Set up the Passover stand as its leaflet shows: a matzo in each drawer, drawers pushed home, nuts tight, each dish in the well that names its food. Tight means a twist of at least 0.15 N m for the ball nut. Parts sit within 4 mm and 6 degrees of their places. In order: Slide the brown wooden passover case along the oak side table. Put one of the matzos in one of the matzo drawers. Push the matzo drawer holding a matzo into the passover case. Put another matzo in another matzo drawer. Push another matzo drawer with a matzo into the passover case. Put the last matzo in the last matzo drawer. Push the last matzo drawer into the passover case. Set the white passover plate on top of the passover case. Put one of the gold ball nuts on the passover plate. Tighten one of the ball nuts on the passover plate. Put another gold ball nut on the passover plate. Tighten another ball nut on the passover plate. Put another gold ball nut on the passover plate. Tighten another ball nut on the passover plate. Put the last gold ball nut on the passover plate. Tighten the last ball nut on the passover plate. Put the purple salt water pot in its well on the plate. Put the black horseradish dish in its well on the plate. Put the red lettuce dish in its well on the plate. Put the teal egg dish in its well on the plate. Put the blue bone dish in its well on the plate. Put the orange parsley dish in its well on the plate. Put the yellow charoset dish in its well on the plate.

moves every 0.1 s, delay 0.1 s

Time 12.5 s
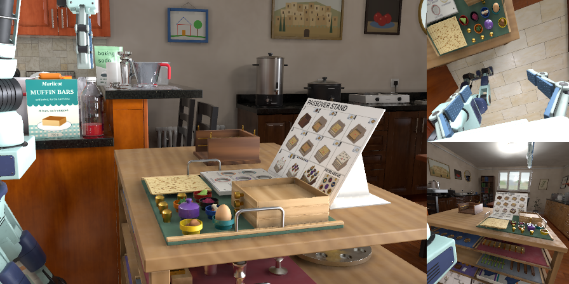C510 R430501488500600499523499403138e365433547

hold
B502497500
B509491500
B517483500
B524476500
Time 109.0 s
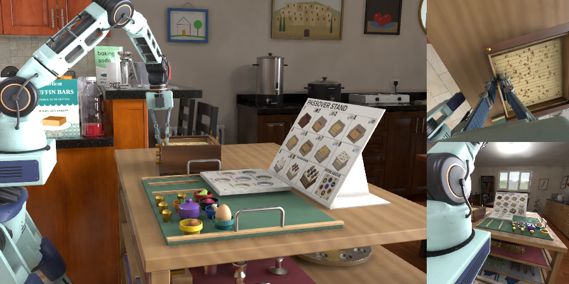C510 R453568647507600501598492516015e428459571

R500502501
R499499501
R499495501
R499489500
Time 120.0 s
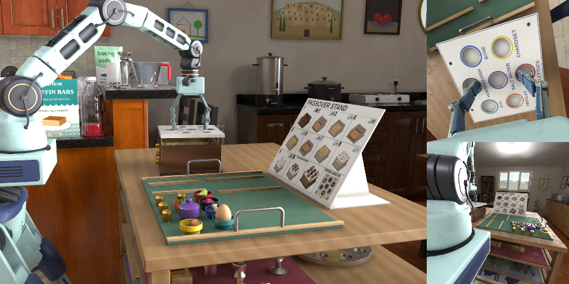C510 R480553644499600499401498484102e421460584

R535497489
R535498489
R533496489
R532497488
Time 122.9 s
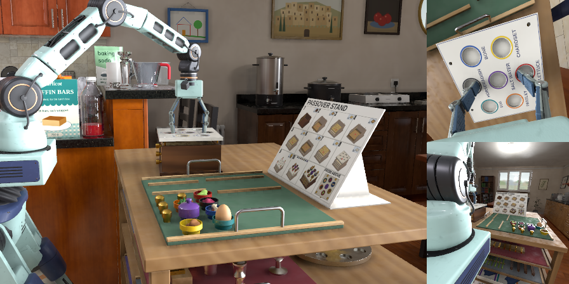C510 R477557645499600499401499484102e420459585

R500509500
R500507500
R499504500
hold
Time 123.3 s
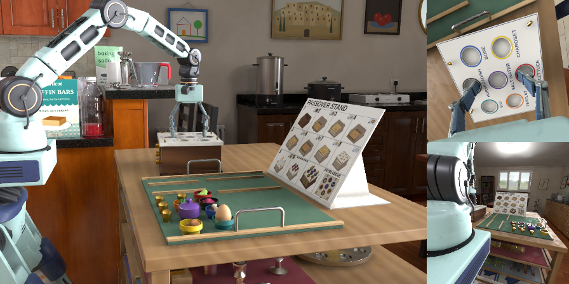C510 R477562645499600499401499484102e421461585

hold
R500498500
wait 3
R500500500500500500514
R500500500500500500512
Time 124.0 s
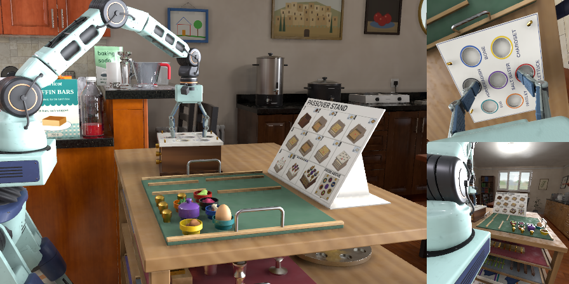C510 R477562645499600500401499484103e420460585

hold
hold
hold
R499492497
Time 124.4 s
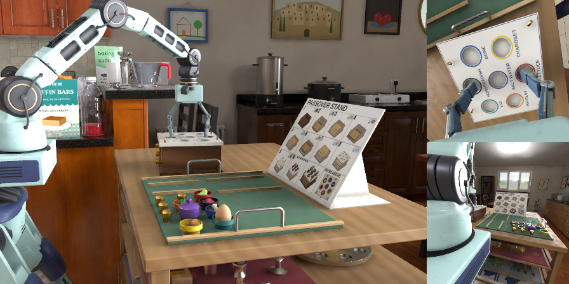C510 R477562645499600500401499484114e421461586

R499483492500500500489
R497481475
R495487455500500500483
R493491444500499501500
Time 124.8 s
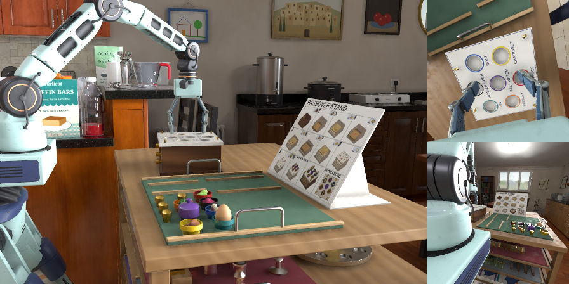C510 R476555634499600500401499484097e416453578

R492493442500499501482
R492496441499499500500
R492497441499499500481
R492498441
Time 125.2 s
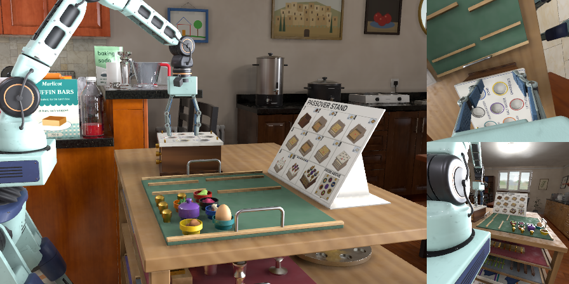C510 R473553608500600500402500482073e408443564

R493498441499499501480
R493498443500498501500
R494498444500498501482
R494501442
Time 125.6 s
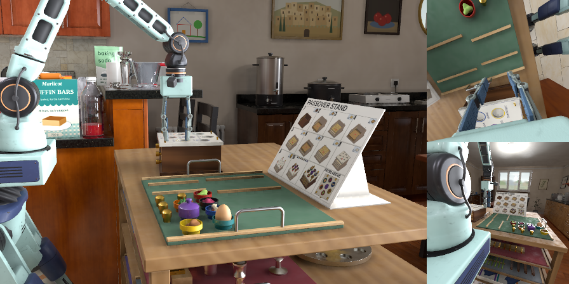C510 R470552586499600501402499480052e402438556

R494505442499499500489
R493510442
R492515443499499500497
R493520443
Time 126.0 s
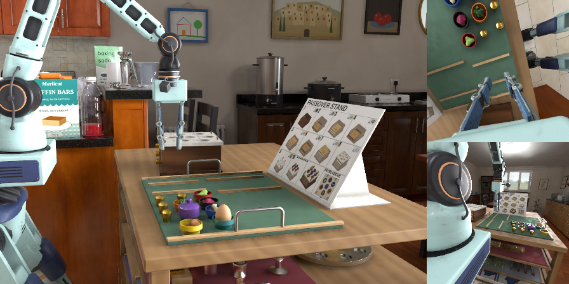C510 R467555561499600500402499479035e397435549

R494524444
R495527447e514505483
R495527451499499500500
R495523459
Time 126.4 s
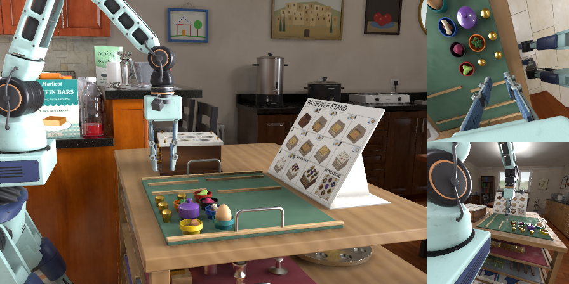C510 R465566537499600500402499478035e400436542

R496515471
R497507484
hold
hold
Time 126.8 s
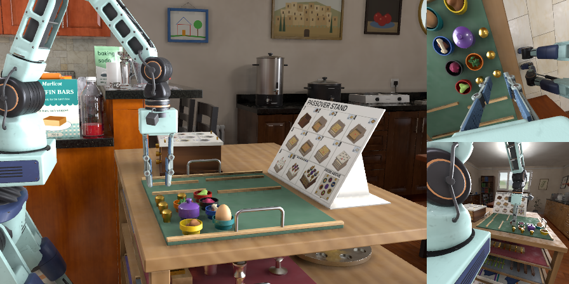C510 R464572526499600500403499477035e404438537

hold
hold
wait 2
R501501500
hold
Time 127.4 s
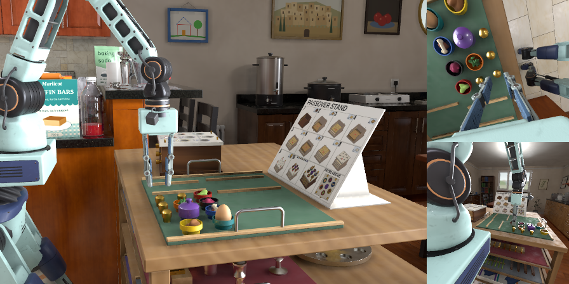C510 R464572526499600499403499477035e404438538

hold
hold
R500511500
R501523500
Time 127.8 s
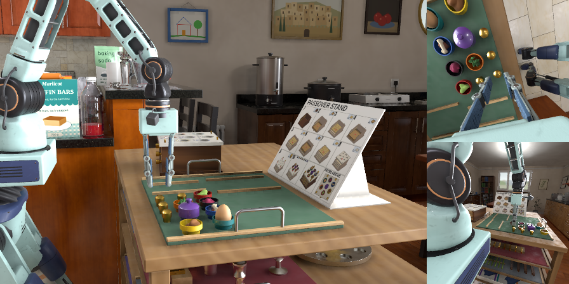C510 R464572526499600499403499477035e405438538

R502527500
R501523501
R500514501
hold
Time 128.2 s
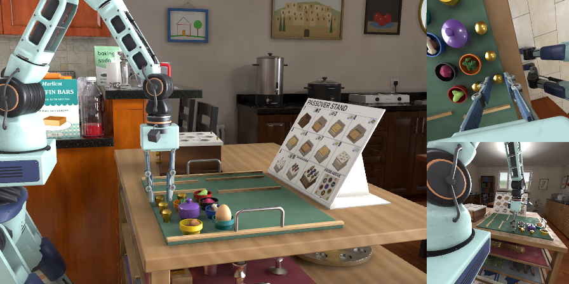C510 R464583526499600500403499477035e412443536

hold
R500499500500500500465
hold
R500500500
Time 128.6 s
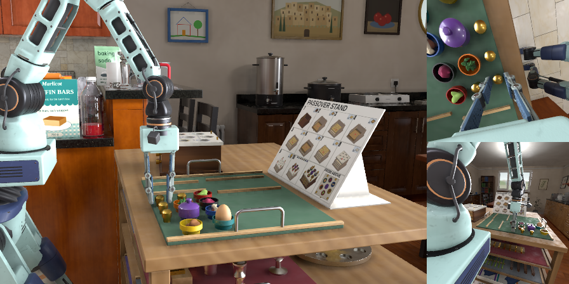C510 R464583526499600499403499477032e413443536

hold
hold
hold
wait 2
R500489503500497500500
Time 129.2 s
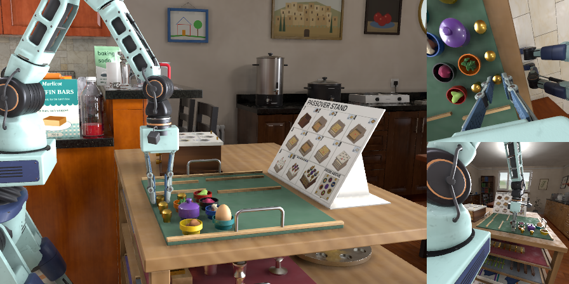C510 R464583526499600499403499477023e413443536

R500479508500491500500
R498473519500477500500
R497474530500463500500
R496474537500457501500
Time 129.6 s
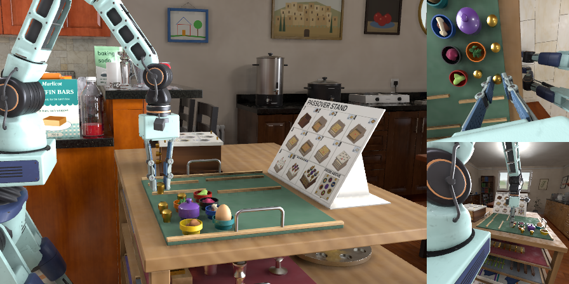C510 R464575532500600499411499454023e407440538

R496474540500455501500
R497475541501454501500
R496476541501454501500
R496477539501455500500
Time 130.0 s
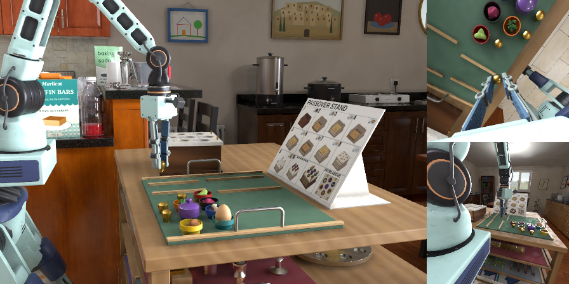C510 R462563549499600499461498408023e398435542

R496477538501455500500
R496478537500455501500
R496480537500455501500
R496483537501454500500
